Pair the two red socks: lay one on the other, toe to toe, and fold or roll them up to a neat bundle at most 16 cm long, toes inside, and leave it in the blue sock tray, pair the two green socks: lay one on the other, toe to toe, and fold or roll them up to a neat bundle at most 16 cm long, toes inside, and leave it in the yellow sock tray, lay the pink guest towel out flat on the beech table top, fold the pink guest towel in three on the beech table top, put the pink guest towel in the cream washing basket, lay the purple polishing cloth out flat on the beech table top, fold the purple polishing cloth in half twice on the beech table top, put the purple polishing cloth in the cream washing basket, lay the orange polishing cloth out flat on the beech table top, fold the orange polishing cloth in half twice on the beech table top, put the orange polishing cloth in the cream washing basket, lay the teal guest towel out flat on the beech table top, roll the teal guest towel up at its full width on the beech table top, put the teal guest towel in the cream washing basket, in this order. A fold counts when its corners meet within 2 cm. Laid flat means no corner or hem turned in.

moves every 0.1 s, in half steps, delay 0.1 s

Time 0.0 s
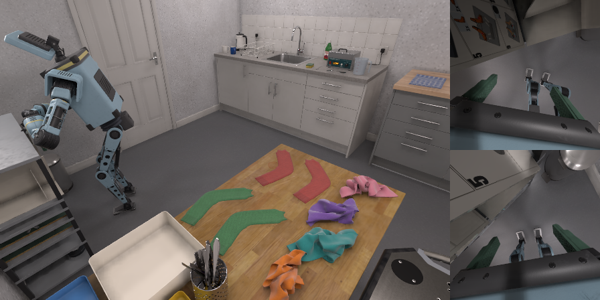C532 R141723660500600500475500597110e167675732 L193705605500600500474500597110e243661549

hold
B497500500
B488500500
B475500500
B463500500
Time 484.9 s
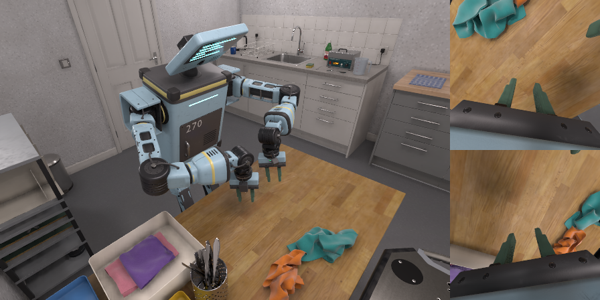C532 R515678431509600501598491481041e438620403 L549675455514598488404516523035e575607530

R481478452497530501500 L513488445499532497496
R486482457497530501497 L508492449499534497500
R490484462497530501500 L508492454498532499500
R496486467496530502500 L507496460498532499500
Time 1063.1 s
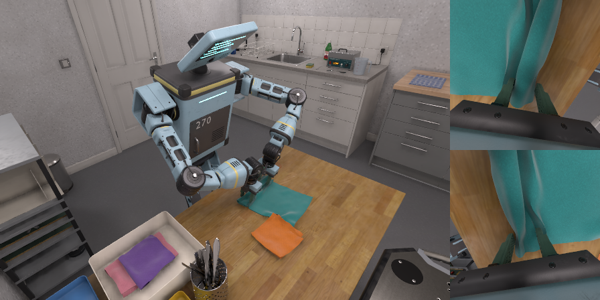C532 R519718476490599509576514436051e461649430 L546719507487598511425483563042e589619551

R502508501485500482500
R499512502485500482500
R497514501487500486500
R497514501492500491500
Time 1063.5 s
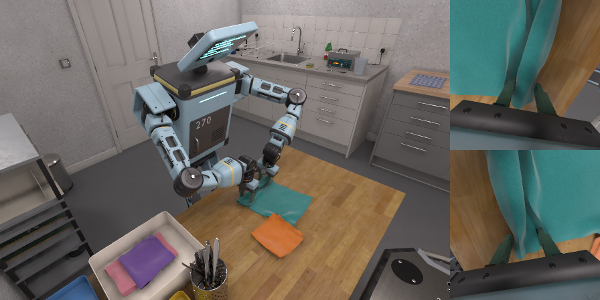C532 R519719476502600499576498435052e459650430 L546719507487598511425483563039e589619551

R500510500494500494494
R499506502496500495500
R497504505498500496490
R495502504498500499493
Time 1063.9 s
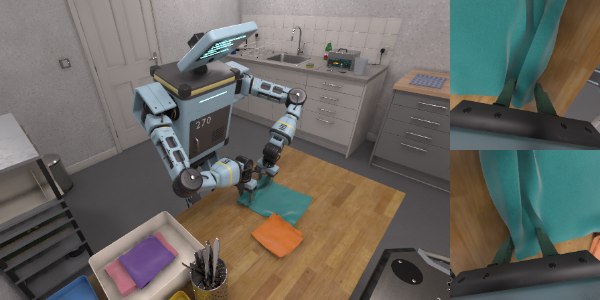C532 R519721476507600495576491436042e458651430 L546719507487598511425483563039e589619551

R495502504498500499490
R495502504
R495500504499500497494
R495500504498500496500
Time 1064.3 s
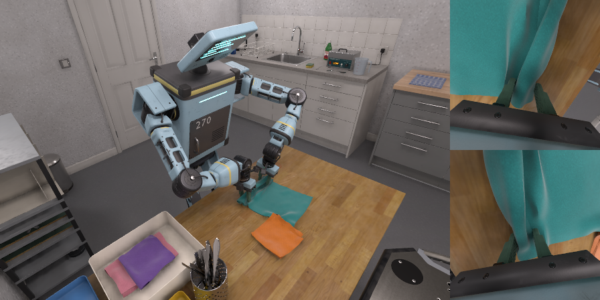C532 R518721477508599493576490436027e458651430 L546719507487598511425482563039e589619551

R495502504498500496497
R495502504498500496500
R496500502
R497500501498500499500
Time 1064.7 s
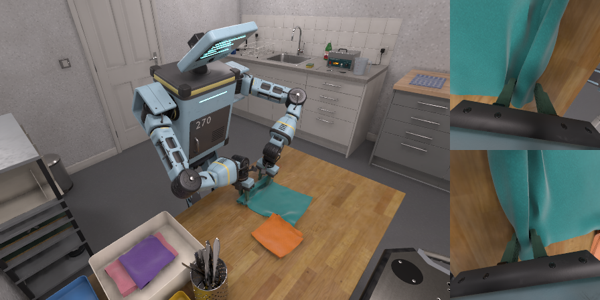C532 R517721478511599492576486436023e457652430 L546719507487598511425482563039e589619551

hold
hold
R500500500500500500505
R500500500500500500497
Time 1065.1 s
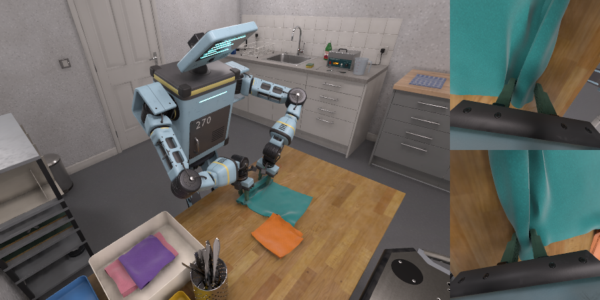C532 R517721478511599491575485436025e457652430 L546719507487598511425483563039e589619551

R499500502498500496497
R498500503494500494497e503498499
R495500504492500493500 Le500494493
R495498504495500493497
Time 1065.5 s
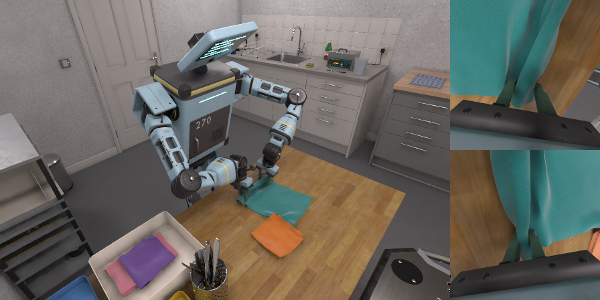C532 R516721478514598488575481436019e457652430 L546719507487598511425482563039e589619551

hold
R499500502498500499497
R500500500
R500500500500500500497
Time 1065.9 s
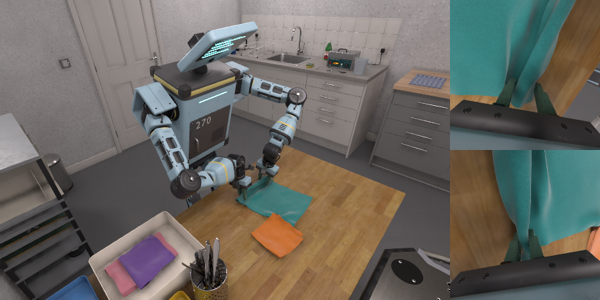C532 R516721479517598486574478437015e456652430 L545719507487598511425482563039e589618551

hold
R500500500500500500497
hold
R500500500500500500497
hold
R499498502504500505497
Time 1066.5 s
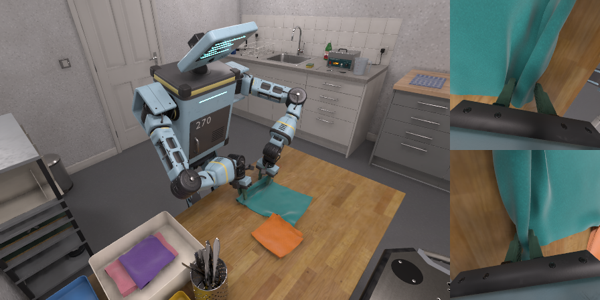C532 R516721479517598486574478437014e456652430 L546719507487598511425483563039e589618551

R499494502513500514500
R497488501518500522497
R497484501522500526500
R496482502525500528500
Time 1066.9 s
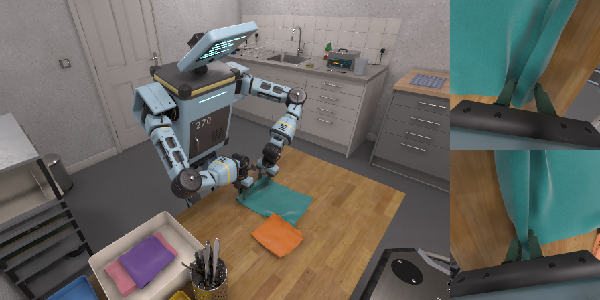C532 R515719479505600495576493435014e457651429 L546719507487598511425483563039e589618551

R496482502525500528500
R495486504523500527500
R495488504524500530500
R498492503524500530500
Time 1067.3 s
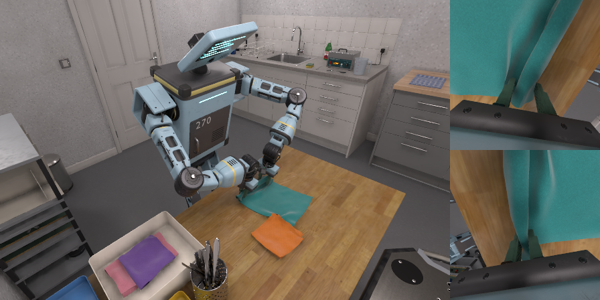C532 R515716480484598514575521437014e460649430 L546719507487598511425483563039e589618551

R499494502523500527500
R497498501523500527500
R500500500525500528500
R501502498524500530500
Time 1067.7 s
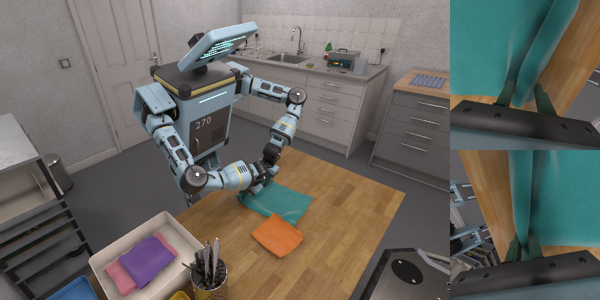C532 R514715480464588531567547443014e464650433 L546719507487598511425483563039e589619551

R504504498522500529500
R504508498522500526500
R506510497519500523500
R508510493515500518500
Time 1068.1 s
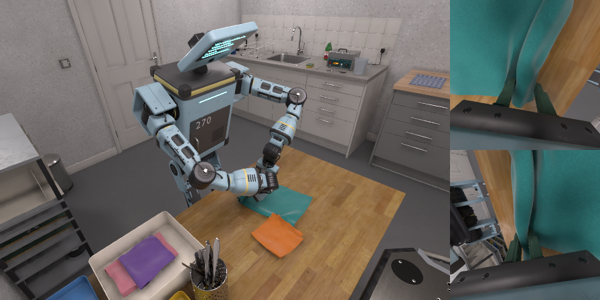C532 R515716479449574543556567452014e471651441 L546719507487598511425483563039e589619551

R509508492509500512500
R507506492506500506500
R504502498502500501497
hold
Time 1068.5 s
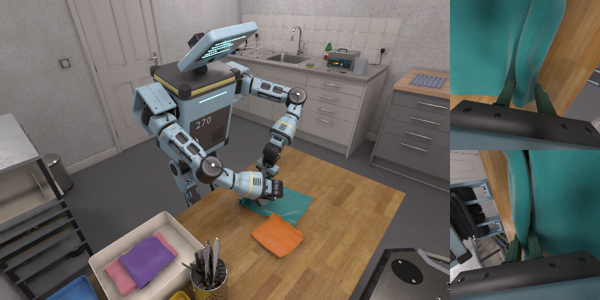C532 R517717478442564550549576458014e478651449 L546719507487598511425483563039e589618551

hold
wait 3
R498498499500500500504
R498494499500500500510
R500494500496500495500
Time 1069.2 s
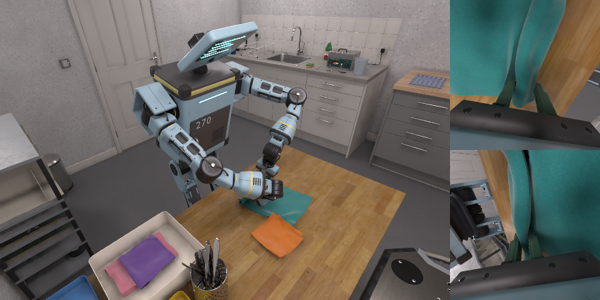C532 R517717478442565549549576458018e478651449 L546719507487598511425483563039e589619551

R499496502490500490505
R497498501483500481500e471494458
R500500500481500477505
R501500498478500474500
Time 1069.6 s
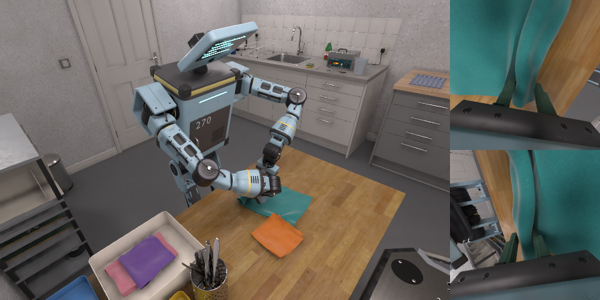C532 R517716478448573544555569453029e474650443 L546719507487598511425482563039e589618551

R501504498477500473506
R502502497478500471500
R504504498477500473506
R504506498478500474500
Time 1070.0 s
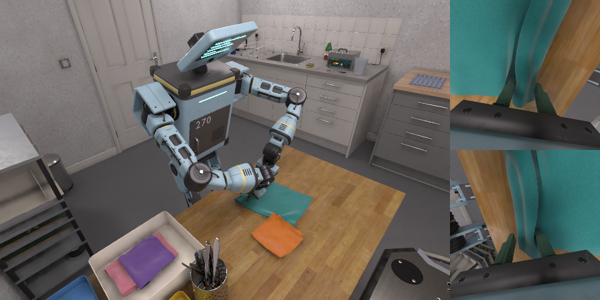C532 R517716478462587532566550444040e467649435 L545719507487598511425482563039e589618551

R505506496480500475506
R503504495481500477500
R502502497485500482500
R502500501492500491500
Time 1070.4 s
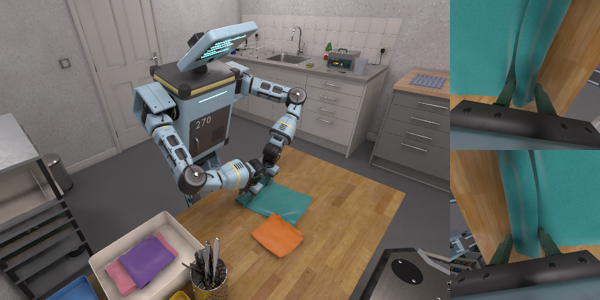C532 R518718477482597516574524437052e462648431 L546719507487598511425482563039e589618551

Re501494494
R500500500500500500500
hold
hold
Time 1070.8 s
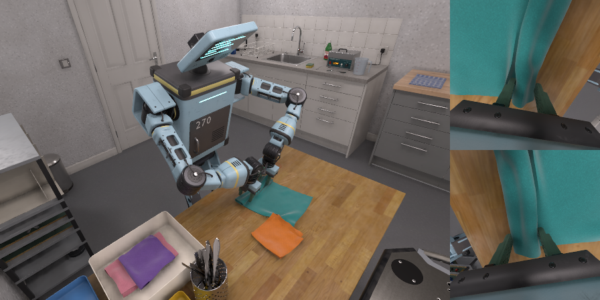C532 R518718477486598512575519436052e462648430 L546719508487598511425482563039e589619551

hold
R499502502496500495511 L498498503498500496511
R496502502490500490519 L495498504495500493519
R494506503489500487500 L494504506492500491500
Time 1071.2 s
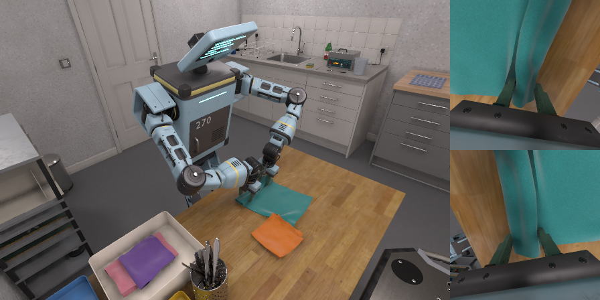C532 R518718477487599511575517436056e462648430 L545719508488599511424484563039e589618551

R495510504489500487500 L494510506491500488507e498516511
R498512503487500486500 L494512506488500484500
R499512502487500486500 L498512503487500483500
R497510501487500486500 L500510500486502485500
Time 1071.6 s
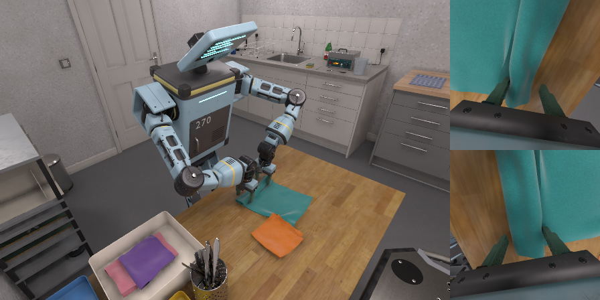C532 R517719478497600502576504435071e460648429 L544720509497600504423495564061e589621552

R498506499489500487487 L498506499487500486490
R500502500493500492500 L498504499492500491500
R499502502496500495486 L497502501496500495489
R496500502 L498500503498500496500
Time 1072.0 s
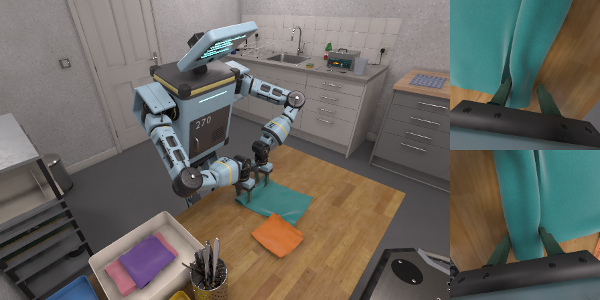C532 R517721478506600495576492435058e458650429 L544722509507600495424508564051e588623553

R495500504499500497490 L495500504498500496490
R495500504498500496500 L495500504497500498490
R495500504496500495490 L495500504497500498496
R495500504496500495490 L496500502498500496500
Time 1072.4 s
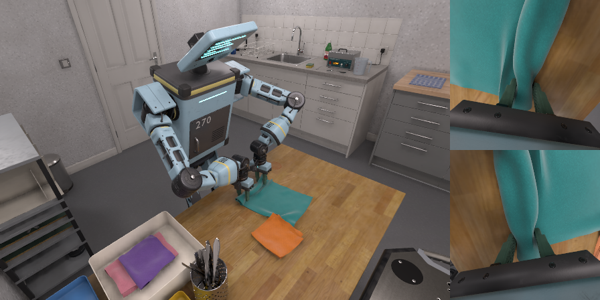C532 R516721479509599493576489436039e458650429 L543722509509599493424511564033e588624553

R495502504498500496497 L496500502498500496496
R495500504498500496500 L496500502498500496500
R498500503496500495500 L496500502498500496500e499514509
hold
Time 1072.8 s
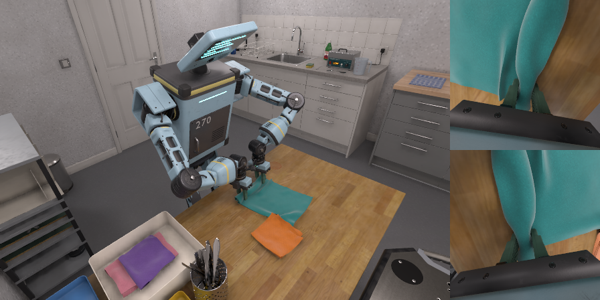C532 R515721479511599491575486436026e457651429 L543722510511599491424514564025e588626553

R499500502 L499500502
hold
R500500500500500500504 L500500500500500500505
R500500500500500500497 L500502500498500499497
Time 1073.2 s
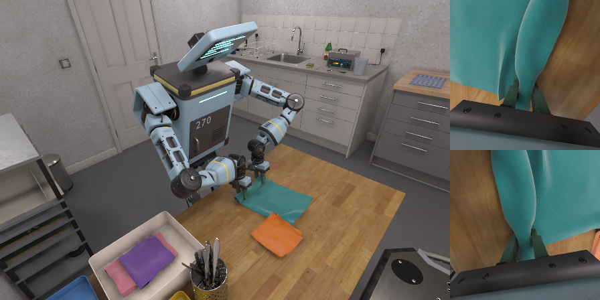C532 R515721480513599489575483436026e457651430 L542722510512599490424516564025e588627555

R499500502498500499497 L499500502498500499497
R497500501497500498497 L498500503498500496497
R496498502498500496497 L496500502
R497498501499500497497 L495500501498500499497
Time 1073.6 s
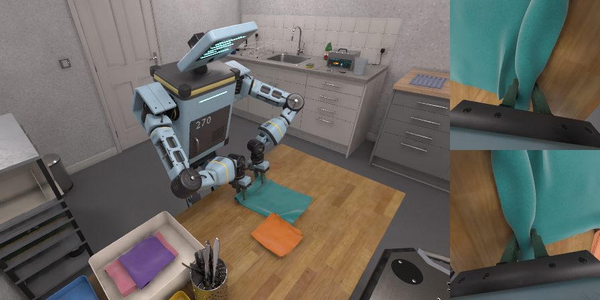C532 R514721480514598488575482436020e457651430 L542722510514598489425518563025e588628555

R500500500500500500497
R500500500500500500497 L499500502500500500497
hold
L500500500500500500497
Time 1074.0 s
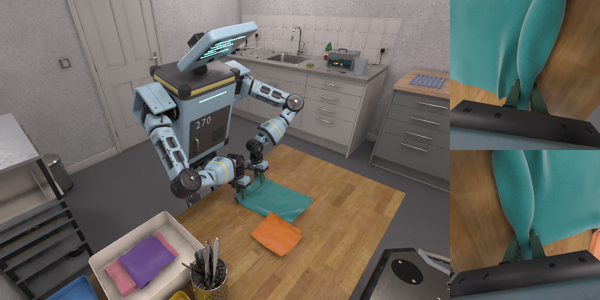C532 R514721480515598488575481436020e457651430 L541722511514598488425519563020e588628555

R500500500500500500497
hold
R500500500500500500497
L502500501500500500497
hold
R500500500501498503500 L500498500502500501500
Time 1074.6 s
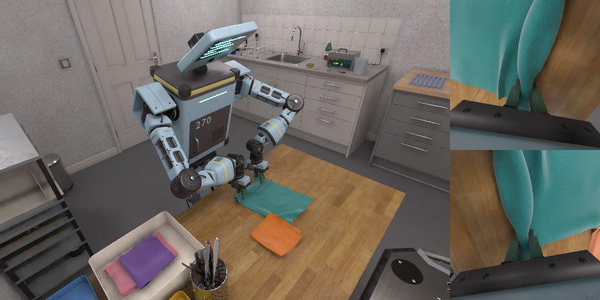C532 R514721480515598488575480436015e457651430 L542722511514598488425519563018e588628555

R502496501507492511500 L500496500508492509500
R506490501516486521500 L502492501517486519500
R506486501522490526500 L502486504522490526497
R503482502522496529500 L500482504522496529500
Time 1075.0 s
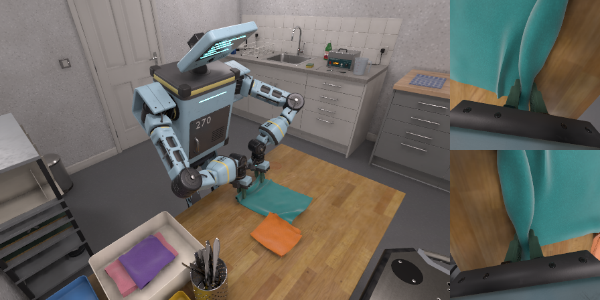C532 R514720480508599494579490440015e458650429 L542721511508600495421509560018e588626555

R499482502521500531500 L497482505521500531500
R499482502521500531500 L497484505521500531500
R498484503522500529500 L496486507521500531500e502488497
R498488503522500529500 L495488504521500531500
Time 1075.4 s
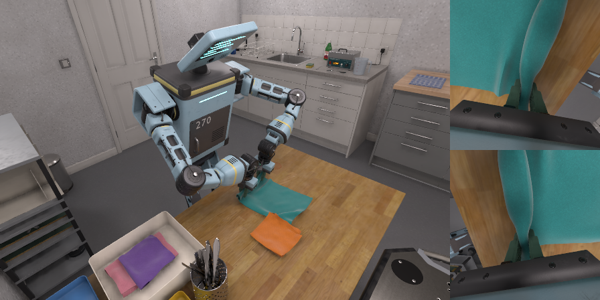C532 R515716481486598510579518442015e462647430 L541717512486598511421482558018e590622556

R499492502521500531500 L495492504522500529497
R501496503521500531500 L497496505524500530500
R502498501521500531500 L500496504523500532500
R504500500522500529500 L502498504521500531497
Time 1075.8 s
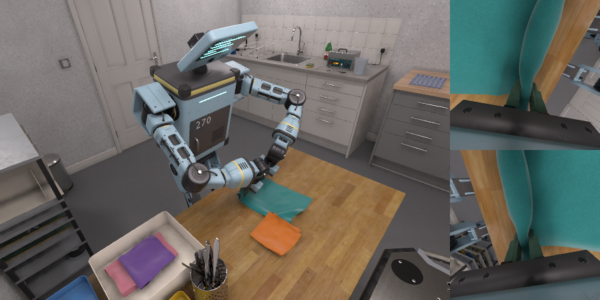C532 R515714481464590526572544447015e467648434 L540715513465590527428455553017e589623555

R505504499522500529500 L502502501522500529497
R505506499522500529500 L502506501522500529500
R506508497521500528500 L504506500521500528497
R509510496517500526497 L505508499518498524500
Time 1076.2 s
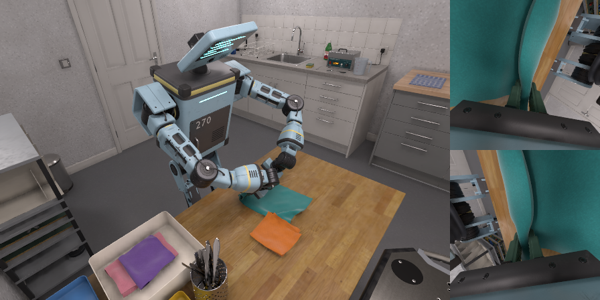C532 R516715481446574540560567456015e475649443 L541716514446574541440432543016e586630552

R512510495513500521500 L508508498514500520500e478526474
R512508495510500515497 L508508498512500516500
R506502497507500508500 L506504497508500509500
R501500498502500504497
